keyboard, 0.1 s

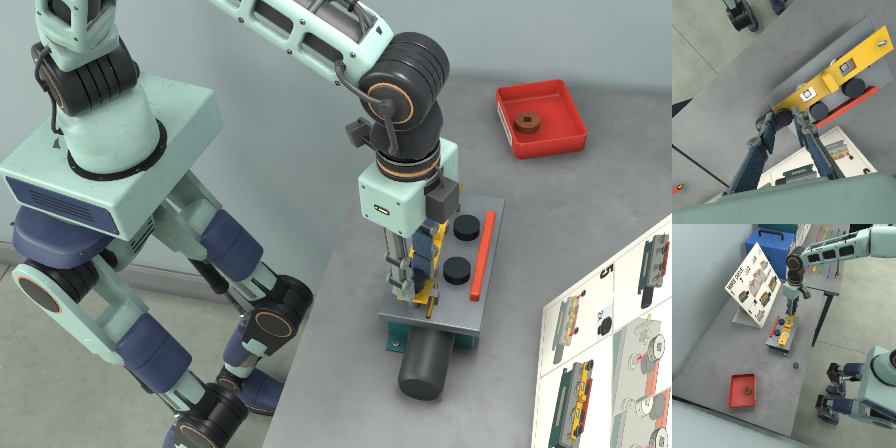R 19 729 569, 0 100 0, 62 0 79, 28. Camera 862, -7 74 67, 100 10 0

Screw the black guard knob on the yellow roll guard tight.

> e12 x28
